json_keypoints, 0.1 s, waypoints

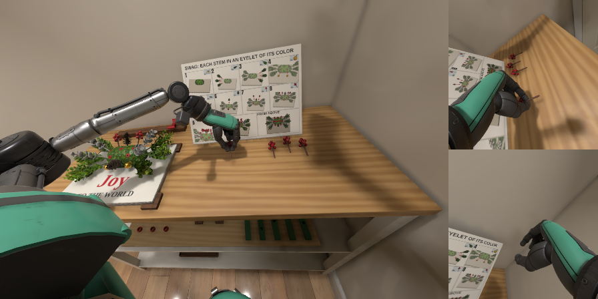R 679 147 1197, 50 8 -86, 85 14 51, 11, tips 15 29 124, 15 65 125, 6 44 74, -10 40 66, -21 39 59. L 491 275 854, -2 -5 -100, -61 80 -3, 0, tips 15 -37 124, 16 -53 125, 7 -44 69, -10 -41 62, -21 -40 56. Base. Head 34 28. Camera 199 51 1171, 57 49 -66, 54 -83 -16
{"right": {"points": [618.7, 136.9, 1299.8, 666.0, 145.0, 1188.8, 691.9, 149.1, 1204.3], "thumb": [14.9, 28.7, 124.3], "index": [15.2, 64.6, 125.4], "middle": [6.2, 43.7, 74.2], "ring": [-9.7, 40.3, 65.8], "little": [-21.5, 39.3, 59.3]}, "left": {"points": [493.1, 281.0, 973.7, 484.5, 283.0, 853.6, 496.7, 267.1, 854.1], "thumb": [15.4, -37.3, 124.1], "index": [16.4, -52.9, 125.4], "middle": [6.8, -43.6, 69.0], "ring": [-10.0, -41.1, 61.6], "little": [-21.5, -39.7, 56.0]}, "base": [0.0, 0.0, 0.000], "head": [0.593, 0.489]}

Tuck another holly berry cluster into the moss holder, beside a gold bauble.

{"right": {"points": [618.0, 136.5, 1298.9, 665.3, 144.5, 1187.9, 691.3, 148.6, 1203.4], "thumb": [15.0, 28.6, 124.3], "index": [14.6, 64.8, 125.4], "middle": [5.8, 43.7, 73.1], "ring": [-9.8, 40.4, 65.0], "little": [-21.3, 39.4, 59.4]}, "left": {"points": [456.3, 330.2, 952.4, 447.0, 332.3, 832.4, 459.1, 316.3, 832.8], "thumb": [15.6, -40.7, 123.2], "index": [16.5, -50.7, 125.2], "middle": [6.7, -43.5, 70.2], "ring": [-10.1, -41.3, 61.4], "little": [-20.9, -39.9, 56.2]}, "head": [0.581, 0.491]}
